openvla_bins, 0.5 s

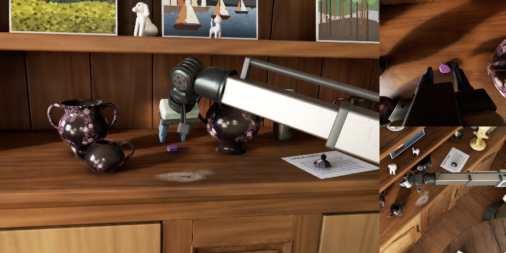R -47 24 912, -20 65 73, 95 -6 31, 50. Camera 297, 3 -97 -24

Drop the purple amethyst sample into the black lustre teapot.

129 129 137 134 145 135 135
